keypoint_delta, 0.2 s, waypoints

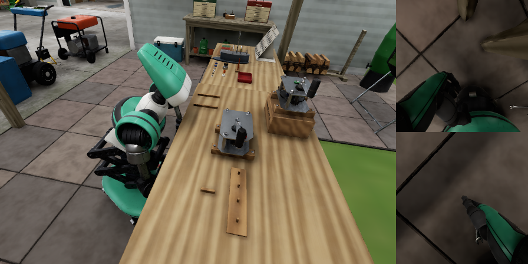R -9 1361 719, 18 66 72, 6 73 -68, 28, tips 55 104 74, 26 140 101, 5 153 103, -17 145 97, -40 123 85. L -108 1176 1265, -16 47 -87, -9 -88 -46, 21, tips 17 -22 107, 17 -72 108, 6 -44 74, -10 -40 66, -22 -39 59. Base. Camera 1447, 3 62 78, 100 -5 0

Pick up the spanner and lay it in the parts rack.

R501500504500502498499495504t500500500i500503496m500502497r500500500l500500500 L500500500500504502500496498i500501500m500500500r500500500l500500499 B500500500
